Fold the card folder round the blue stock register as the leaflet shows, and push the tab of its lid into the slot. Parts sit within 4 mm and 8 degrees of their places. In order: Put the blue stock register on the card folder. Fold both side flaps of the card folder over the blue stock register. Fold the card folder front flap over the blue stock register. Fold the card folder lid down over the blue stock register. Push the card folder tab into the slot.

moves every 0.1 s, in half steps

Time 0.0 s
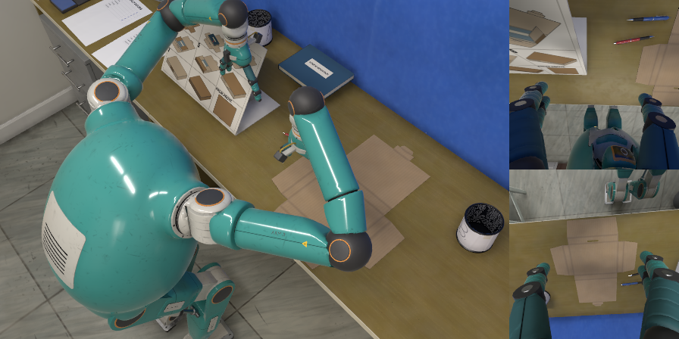C553 R516759440500600500438500579126t500425646i512574647m488574647e532737376 L476766526500600500562500421126t500575645i512426647m488426647e428742573

hold
B500501504
B501502515
B502504531
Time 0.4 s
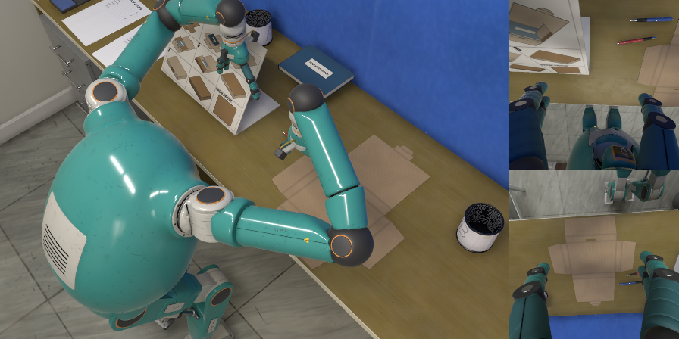C553 R515759442500600500437500578126t500425646i512574647m488574647e533737379 L475766528500600500563500422126t500575645i512426647m488426647e426742573

B503507545
B504509556
B504510564
B504510570
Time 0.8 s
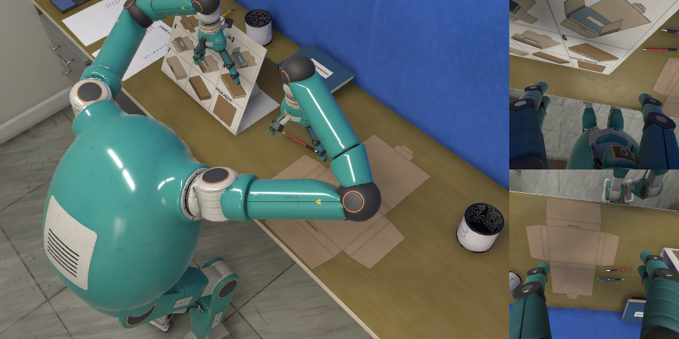C553 R512759467500600500424500564126t500425646i512574647m488574647e540737404 L456766544500600500577500436126t500575645i512426647m488426647e403742579

B505510572
B505510569
B504510563
B503508555
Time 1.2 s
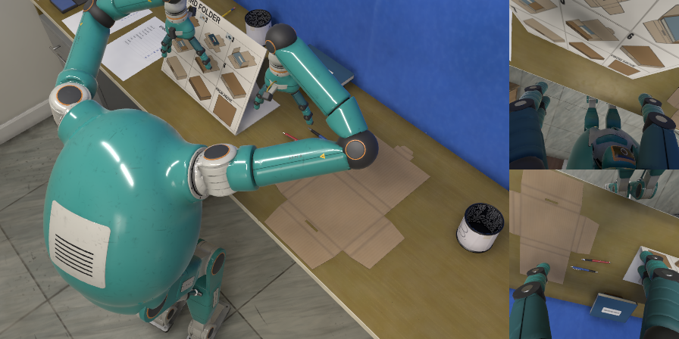C553 R503759493500600500412500548126t500425646i512574647m488574647e544737438 L433766556500600500588500452126t500575645i512426647m488426647e374742580

B503506543
B502504529
B501502514
hold
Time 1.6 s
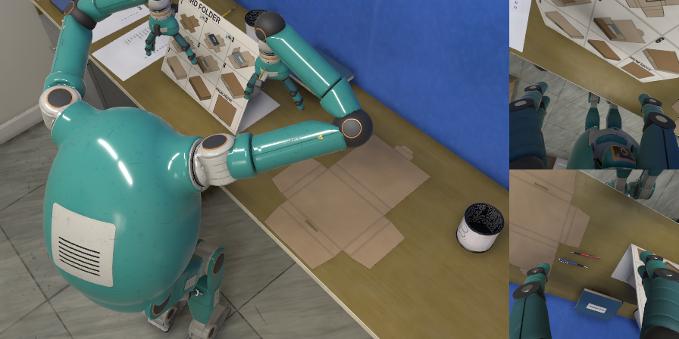C553 R499759502500600500409500541126t500425646i512574647m488574647e543737453 L424766560500600500591500459126t500575645i512426647m488426647e360742578

hold
hold
hold
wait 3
Rt500497499i500503499m500503499
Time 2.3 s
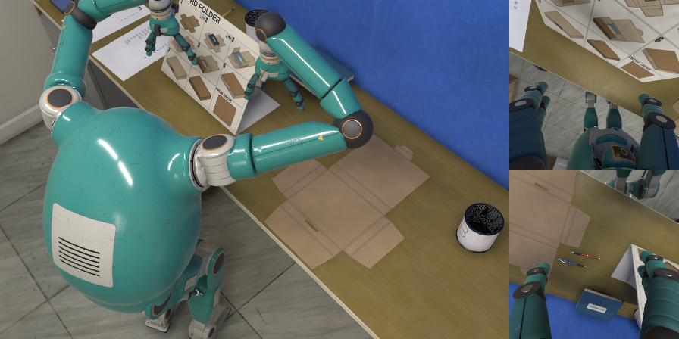C553 R499759502500600500409500541126t500425646i512574647m488574647e543737453 L424766559500600500591500459126t500575645i512426647m488426647e360742578

Rt500489493i500511494m500511494
Rt500480487i500521488m500521488
Rt500476482i500524484m500524484
Rt500482485i500519486m500519486
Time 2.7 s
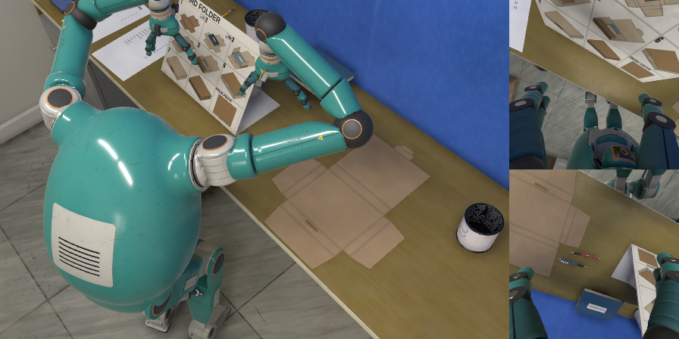C553 R499759502500600500409500541126t500404632i512595635m488595635e543737453 L424766559500600500591500459126t500575645i512426647m488426647e360742578

hold
Rt500497496i500505496m500505496
Rt500499499
Ri500502499m500502499
R503502503500498500500
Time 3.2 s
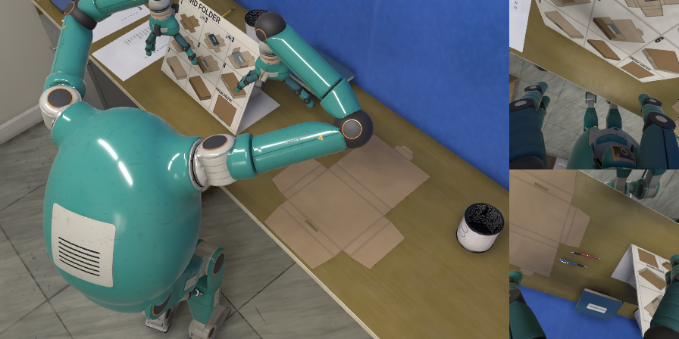C553 R499759502500600500409500541126t500398625i512602629m488602629e543737453 L424766559500600500591500459126t500575645i512426647m488426647e360742578

R510502506500496500500t500502501i500498501m500498501e499498494
R520506514500490500500t500502502i500498501m500498501e498494490
R530508524500484500500t500501501i500499500m500499500e500496492
R541514536500478500500t500502502i500499501m500499501
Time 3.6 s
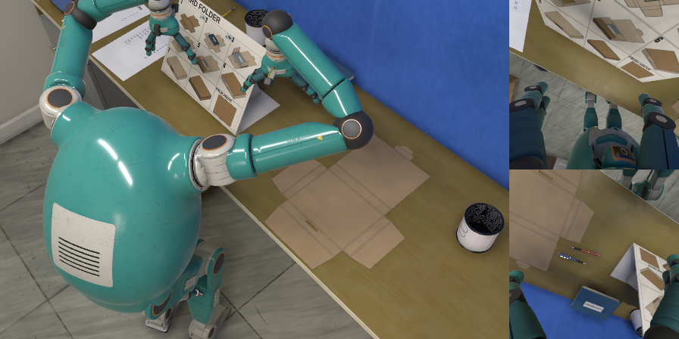C553 R504761506500600500405500532126t500399627i512599631m488599631e543736452 L424766559500600500591500459126t500575645i512426647m488426647e360741578

R549520542500472500500t500505504i500496503m500496503e501506504
R550524546500470500500t500504504i500496502m500496502
R550522546502470500500t500504503i500496503m500496503e503510512
R548524547502470498500t500500501i500500499m500500499
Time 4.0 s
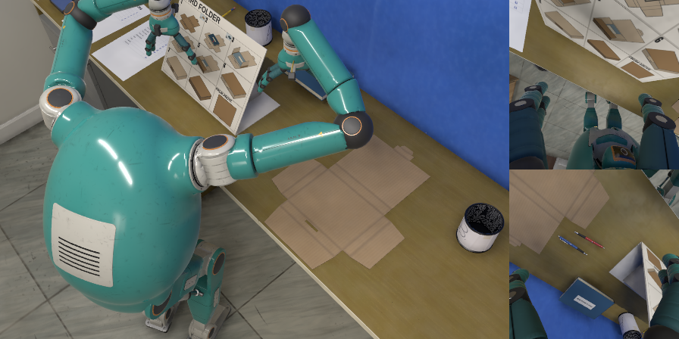C553 R515766516499600500401499510126t500404631i512596633m488596633e543738454 L424766559500600500591500459126t500575645i512426647m488426647e360741578

R546526549502468498500t500503502i500498501m500498501e501508520
R544528549500468500500t500508505i500494504m500494504
R542526548502470500500t500506504i500495503m500495503e499508525
R537528545502470498500t500503503i500495503m500495503
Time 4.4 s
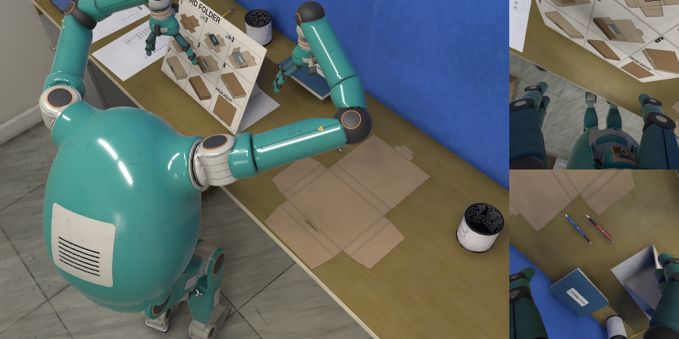C553 R525772527500600500401500487126t500410635i512591636m488591636e544741459 L424766560500600500591500459126t500575645i512426647m488426647e360741578

R535528545502468498500t500501501i500496502m500496502
R531532546502470500500t500499499
R530534549500474500500t500503502i500495503m500495503
R526534551500478498500t500499500i500501500m500501500
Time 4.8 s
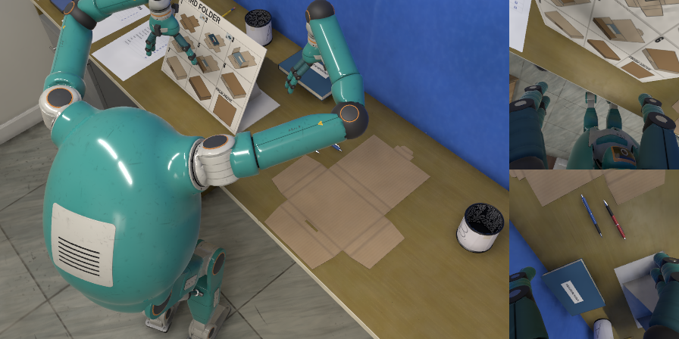C553 R531779537499600499406499466126t500410636i512587638m488587638e543745467 L424766559500600500591500459126t500575645i512426647m488426647e360741578

R520534559502482498500t500503502i500498501m500498501e492514545 Le500500498
R515534564502482500500t500499500i500501500m500501500
R510536570502482500500t500502501i500498501m500498501
R503542575502482498500t500505503i500495502m500495502
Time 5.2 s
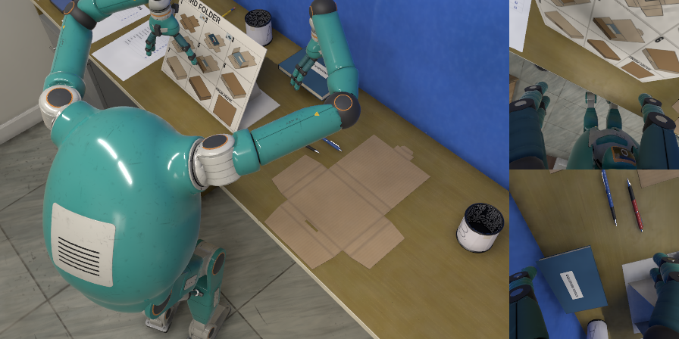C553 R534787551500600500412500453126t500411636i512587638m488587638e540749478 L424766559500600500591500459126t500575645i512426647m488426647e360741578

R497542579502482498500t500500501i500501500m500501500
R494542581500482500500t500499500
R490542580502482500500
R488538574502484498500
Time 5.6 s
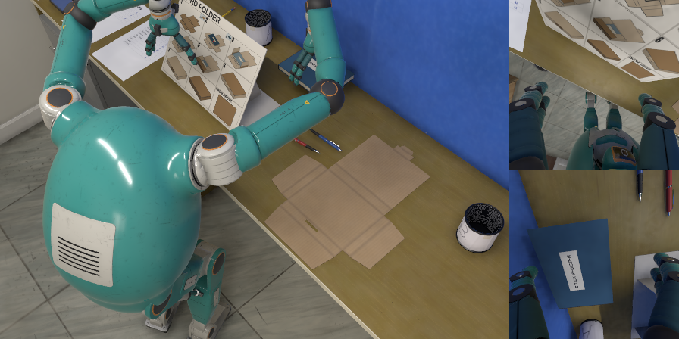C553 R532796569500600500419499441126t500411637i512588638m488588638e533753494 L424766560500600500591500459126t500575645i512426647m488426647e360741578

R488530564502488498500
R490522547502492500500
R492516528502494500500
R497508513
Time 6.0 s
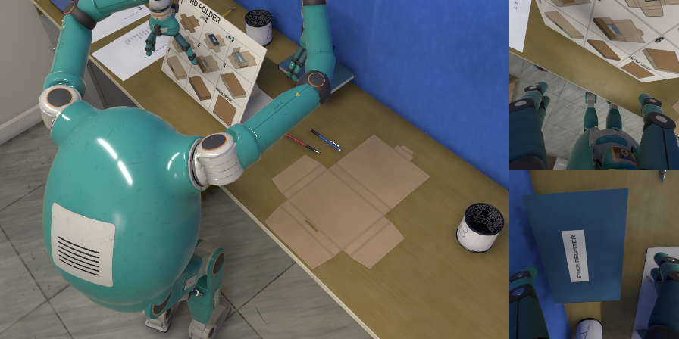C553 R531800577500600500423500437126t500411637i512588638m488588638e525755504 L424766560500600500591500459126t500575645i512426647m488426647e360741578

hold
hold
R500500500
R500504502
R501508504
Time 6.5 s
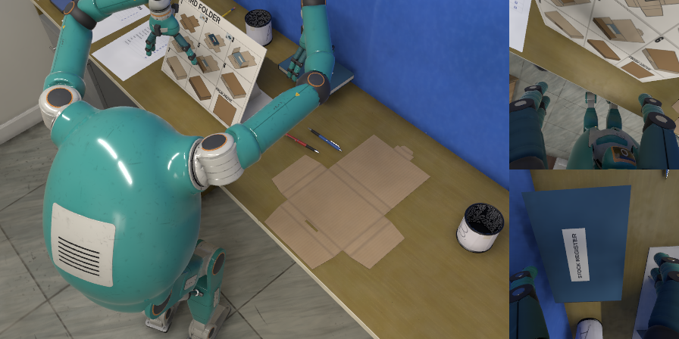C553 R531801578500600500423500437126t500411637i512588638m488588638e525755505 L424766559500600500591500459126t500575645i512426647m488426647e360741578

R503510505
R503508505
R503508505500498500500
R503510505
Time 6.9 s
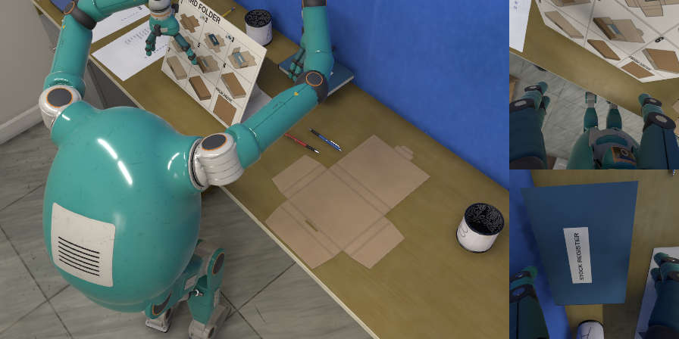C553 R531803579500600500423500436126t500411637i512588638m488588638e524756506 L424766559500600500591500459126t500575645i512426647m488426647e360741578

R503510505
R503510503
R503510503
R503510503
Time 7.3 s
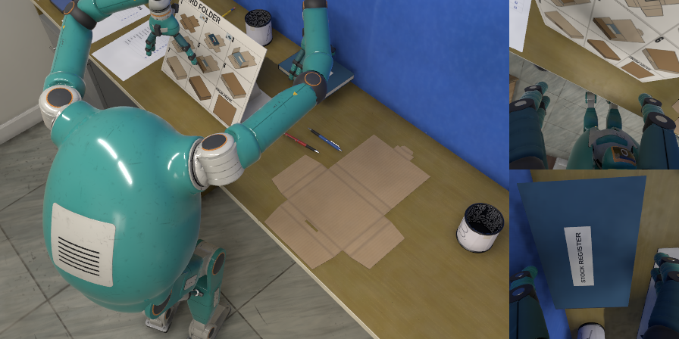C553 R532806580500600500423500436126t500411637i512588638m488588638e523757507 L424766559500600500591500459126t500575645i512426647m488426647e360741578

R500510502
R500510502
R500510502
R500510502
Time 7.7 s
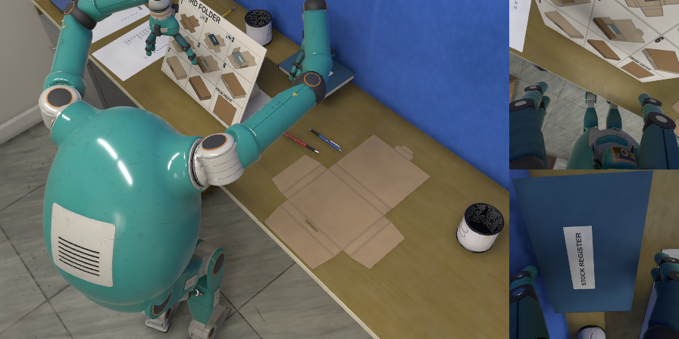C553 R532807581500600500423500436126t500411637i512588638m488588638e522758507 L424766559500600500591500459126t500575645i512426647m488426647e360741578

R500510500
R500508500
R500506498
R497504497
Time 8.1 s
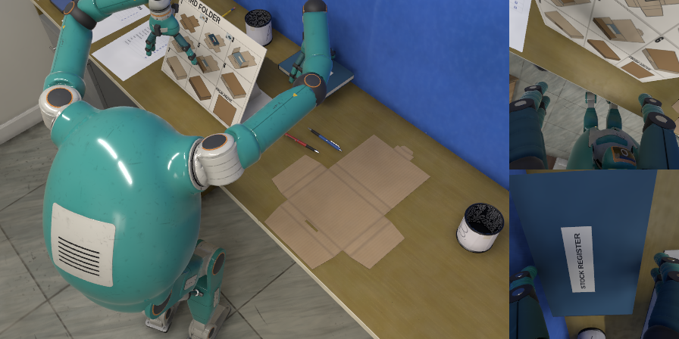C553 R532809581500600500423500436126t500410637i512588638m488588638e523759507 L424766559500600500591500459126t500575645i512426647m488426647e360741578

R497502497
R497504497
R500506498
R500508500
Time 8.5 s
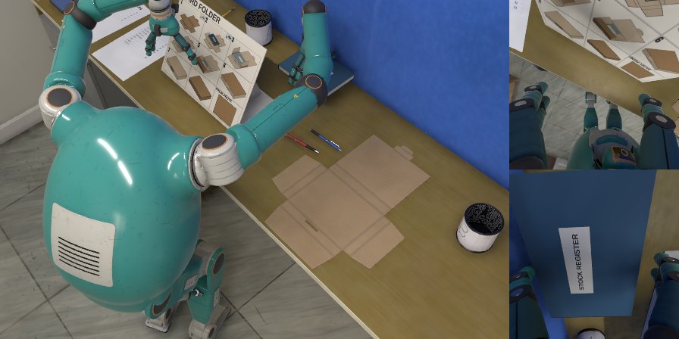C553 R532810580501600501423501436126t500409635i512588638m488588638e523759506 L424766559500600500591500459126t500575645i512426647m488426647e360741578

R500510500t500503502
R500510500t500504502
hold
R498504498t500505503
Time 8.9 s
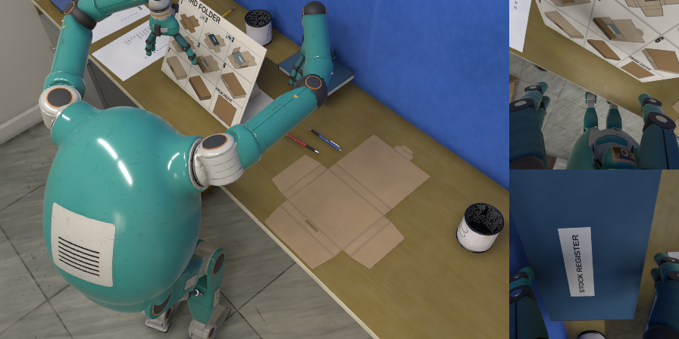C553 R532811580501600501423501436126t500409635i512588638m488588638e523760506 L424766559500600500591500459126t500575645i512426647m488426647e360741578

Rt500505503
hold
Rt500502502i500494504m500494504
R500504498t500506504i500493504m500493504
R500504500t500513507i500488505m500488505
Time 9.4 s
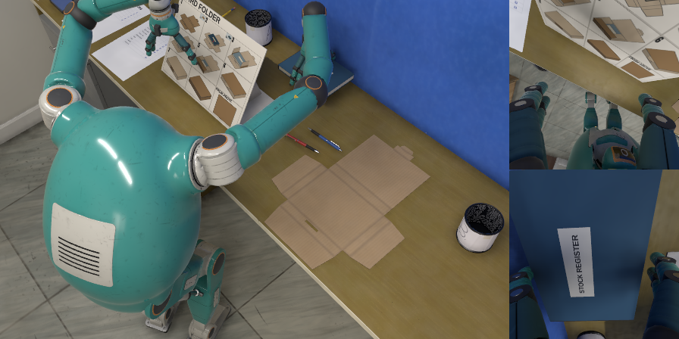C553 R532811580501600501423501436126t500409635i512583641m488583641e523760506 L424766559500600500591500459126t500575645i512426647m488426647e360741578

Rt500521510i500485506m500485506
R500502502t500522510i500486505m500486505
R502502502t500520508i500487504m500487504
R503502503t500521508i500486505m500486505
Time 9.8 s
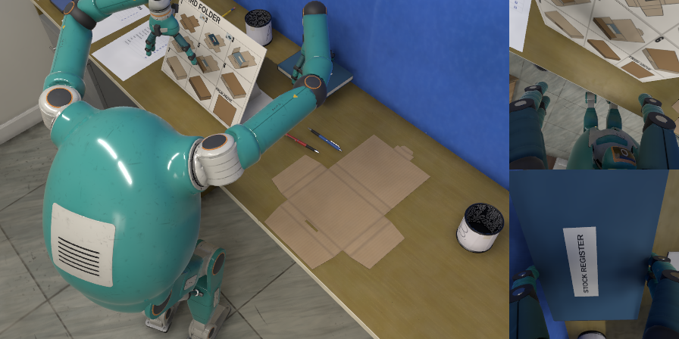C553 R532811581501600501423501436126t500416639i512577643m488577643e523760506 L424766559500600500591500459126t500575645i512426647m488426647e360741578

Rt500531511i500476508m500476508
Ri500475509m500475509
Ri500474509
hold
R502506502
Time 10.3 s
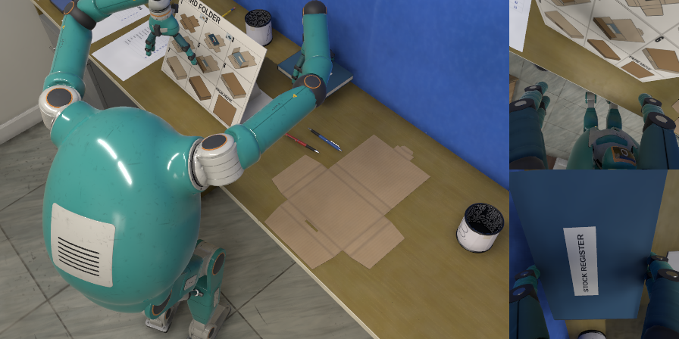C553 R532811581501600501423501436126t500416640i512577645m488577645e523760507 L424766559500600500591500459126t500575645i512426647m488426647e360741578

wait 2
R502504502
R502500502
R500496500
R500492498
R500488498
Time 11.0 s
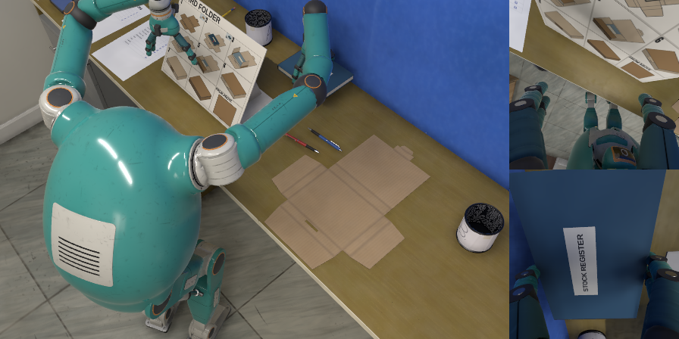C553 R532810581501600500423501436126t500415640i512576645m488576645e523760507 L424766560500600500591500459126t500575645i512426647m488426647e360741578

R499484496
R499482494
R501482494
R506480488i500476507m500477507e512486489
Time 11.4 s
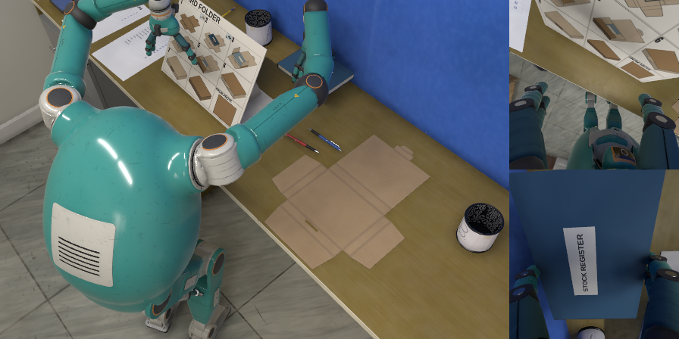C553 R532807579500600500423500436126t500415640i512576645m488576645e524759506 L424766560500600500591500459126t500575645i512426647m488426647e360741578

R509480484
R510484479
R512486479
R512490481
